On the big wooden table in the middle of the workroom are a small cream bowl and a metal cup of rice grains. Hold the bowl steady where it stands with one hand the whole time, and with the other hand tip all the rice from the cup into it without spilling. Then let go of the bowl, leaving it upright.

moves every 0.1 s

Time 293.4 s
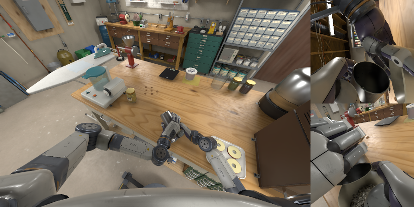C548 R531650328418557507508500600096t515480618i522609622m504606625r488602621l473598606e592627221 L526630335483539590413537468067t516494624i521412626m504413625r487418622l472416609e433603299 E499548

L492501506484491488500
L489502507483489486500e495505494
L487504507482487484500e494506493
L486505505481487482500e493508490
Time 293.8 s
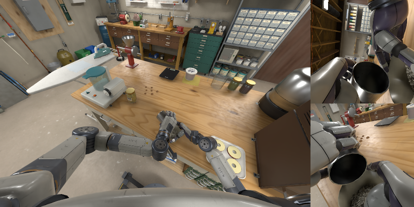C548 R531650328418557507508500600096t516480618i521610622m504606625r488602621l473598606e592627221 L522632337481564574428542445067t516494624i521411626m504413625r487418622l472416609e431605297 E499548

L486506504481486480500e491510487
L486504503482486479500e490510486
L487503503483487478500e489509486
L487501501484487477500e487509485
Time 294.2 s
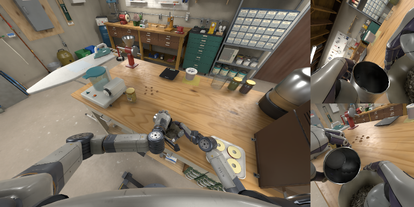C548 R531650328418557507508500600096t516480618i521610622m504606625r488602621l473598606e592627221 L517635338491585552454543422067t516494624i521411626m504413625r487418622l472416609e426609291 E499548

L487500498485487476500e487509484
L488501495487484477500
L487503494489481479500
L485504498492478481500
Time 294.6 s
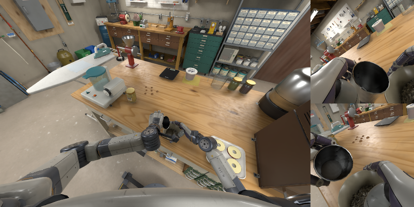C548 R531650328418557507508500600096t516480618i521610622m504606625r488602621l473598605e592627221 L512636336509593536487537408067t516494624i521411626m504413625r487418622l472416609e423614284 E499548

L482504505494475482500
L478503514496473483500e504511485
L475501521498473484500
L474500526500473485500
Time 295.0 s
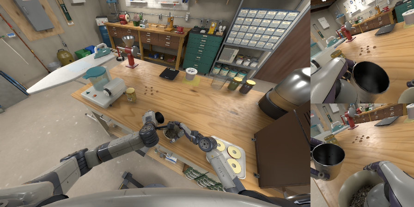C548 R531650328418557507508500600096t516480618i521610622m504606625r488602621l473598605e592627221 L503637342518591536529530409067t516494624i521411626m504413625r487418622l472416609e424619277 E499548

Rt499501500i499493502 L474500530501472485500
L474500535502472486500e514505498
L475501539504473486500e516503503
L476501541506473487500e519502506
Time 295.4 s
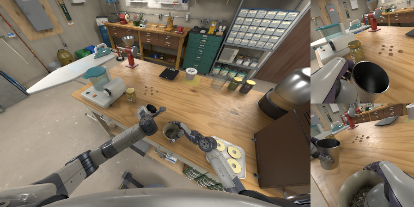C548 R531650328418557507508500600096t516480618i521608623m504606625r488602621l473599605e592627221 L493637357521586547567522429067t516494624i521411626m504413625r487418622l472416609e429622275 E499548

Rt499502501i500496502 L478500542507473487500e523501509
L480500543508474488500e526498512
L482502544508475488500e528496514
Ri499494502 L485503541509477489500e528494515
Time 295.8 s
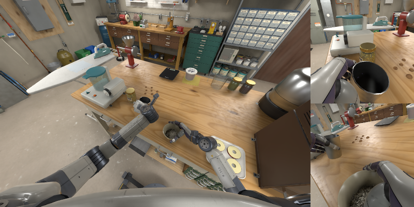C548 R531650328418557507508500600096t516480618i522610623m504606625r488602621l473599605e592627221 L485637375515577562591514460067t516494624i521411626m504413625r487418622l472416609e439621279 E499548

L489504537510479491500e527493515
L492506532511482492500e525492514
L494509528511484492500
L497512522511487493500
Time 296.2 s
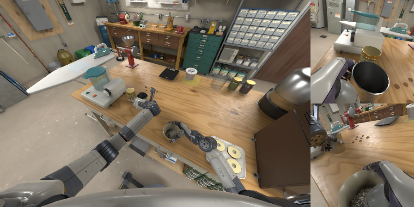C548 R531650328418557507508500600096t516480618i522609623m504606625r488602621l473599605e592627221 L481640388507565575599506486067t516494624i521411626m504413625r487418622l472416609e449618285 E499548

L499515516511490494500
L501516510508494496500e509495507
L502516506505497497500e502494508
L502513503e500496506
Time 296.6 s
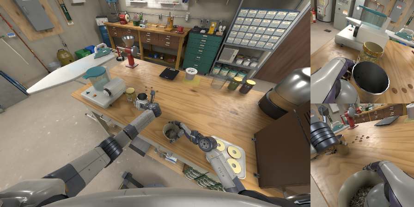C548 R531650328418557507508500600096t516480618i522609623m504606625r488602621l473599605e592627221 L482646392504557582600502494067t516494624i521412626m504413625r487418622l472416609e454616288 E499548

L500510501501499499500e501498502
hold
L500502499500500500500
hold
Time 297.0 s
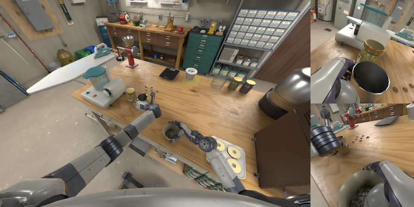C548 R531650328418557507508500600096t516480618i522609623m504606625r488602621l473599605e592627221 L482648392504557582600501494067t516494624i521411626m504413625r487418622l472416609e454616288 E499548

hold
Rt501502501i498495502 L500501500
Rt498501501i499497501 Lt500486500i499508500m500504500r500502500
Rt499500500i500499500l500500501 Lt499500500i499500500m500501500r500500501
